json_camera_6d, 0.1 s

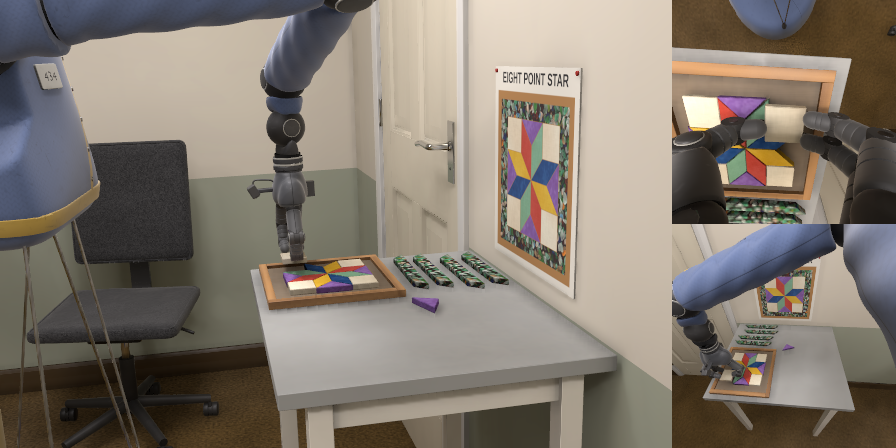R -86 65 1509, 5 97 22, -17 -21 96, 41, tips 0 -32 159, 15 31 160, -15 31 160. Base. Camera 446, -4 -97 -22
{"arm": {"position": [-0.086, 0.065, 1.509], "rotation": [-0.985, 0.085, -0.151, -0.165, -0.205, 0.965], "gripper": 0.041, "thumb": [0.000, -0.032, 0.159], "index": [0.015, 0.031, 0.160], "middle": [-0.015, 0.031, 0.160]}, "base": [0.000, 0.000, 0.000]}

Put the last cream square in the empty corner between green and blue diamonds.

{"arm": {"position": [-0.089, 0.068, 1.513], "rotation": [-0.985, 0.084, -0.151, -0.165, -0.211, 0.963], "gripper": 0.026, "thumb": [0.000, -0.026, 0.157], "index": [0.015, 0.027, 0.159], "middle": [-0.015, 0.027, 0.159]}, "base": [0.000, 0.000, 0.000]}
